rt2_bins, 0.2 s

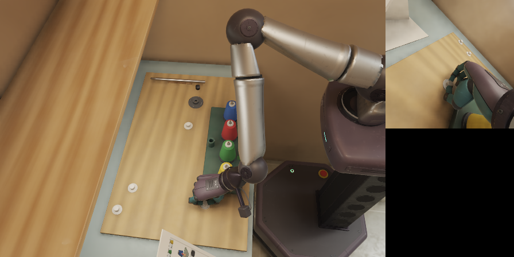R 475 237 811, 9 1 -100, 98 17 9, 3, tips 18 34 106, 18 59 108, 6 43 67, -10 40 59, -21 40 54. Base. Camera 420 578 1758, 11 -54 -83, -99 -13 -5

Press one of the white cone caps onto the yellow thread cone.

0 128 128 136 128 128 128 255 128 128 128 128 128 128 128 128 126 128 128 127 128 129 127 128 128 128
